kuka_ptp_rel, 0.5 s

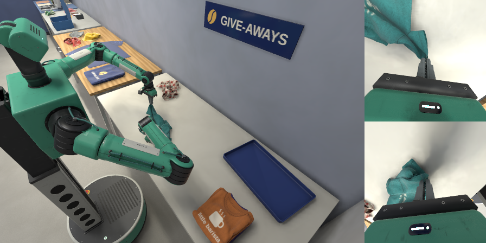R joints 63 45 -96 125 -138 75 -29, 455 -141 60, 29 8 -95, -85 -44 -30, 4. L joints 88 36 -110 94 86 -69 -110, 604 184 100, 0 1 -100, -18 98 1, 2. Torso joints 706. Base. Camera 112 -840 950, 44 58 -69, 79 -61 0

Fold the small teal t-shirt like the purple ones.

R: PTP_REL {A1 12.76, A2 3.09, A3 1.29, A4 0.48, A5 15.63, A6 4.44, A7 -21.54}
R: GRIP(5.8)
L: PTP_REL {A1 5.72, A2 0.38, A3 0.54, A4 2.50, A5 3.13, A6 -2.71, A7 -0.94}
L: GRIP(0.0)
SET_torso({t1 0.8})
